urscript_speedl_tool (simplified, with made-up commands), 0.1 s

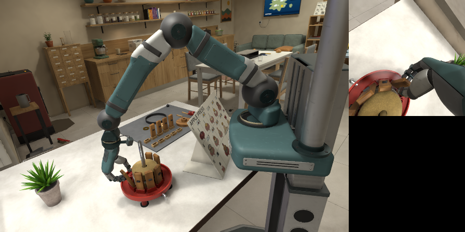R -240 518 632, 37 86 36, -70 51 -50, 24, tips 15 27 125, 24 66 125, 6 66 126. Base. Camera 656, -4 42 91, 100 9 0

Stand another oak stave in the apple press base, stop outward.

speedl(in_tool([-0.005, -0.033, 0.027, 0.00, 0.02, 0.03]), a=5)
rq_move(192)
set_thumb([0.000, 0.000, 0.000])
set_index([0.000, 0.000, 0.000])
set_middle([0.000, 0.000, 0.000])
set_base([0.000, 0.000, 0.00])
